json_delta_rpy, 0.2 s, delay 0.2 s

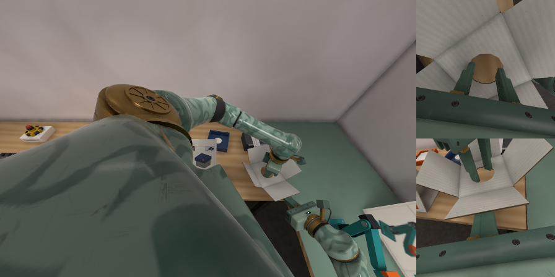R 416 82 938, 15 85 -50, 99 -17 0, 0. L 438 199 929, 0 0 -100, -82 -57 0, 37. Base. Head 63 51. Camera 60 67 1527, 29 56 -78, 89 -46 0

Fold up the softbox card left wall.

{"right": {"position": {"x": 3.0, "y": 19.9, "z": 4.1}}, "left": {"position": {"x": 0.0, "y": -0.1, "z": -0.3}, "grip": 0.41}}
